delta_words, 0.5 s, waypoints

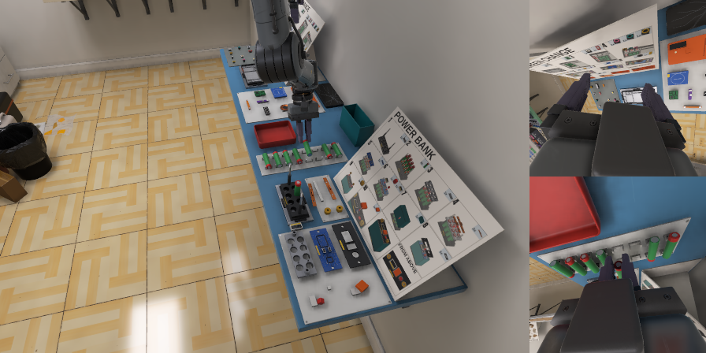R 135 741 873, 9 92 -38, 98 -3 18, 17. L 131 508 1387, 14 93 33, -23 35 -91, 94. Base. Camera 1622, 0 73 68, 100 0 0

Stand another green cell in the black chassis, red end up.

R left 10 up 110 near 40 tipaway 26 cw 15 tipright 8 close 17 L down 1
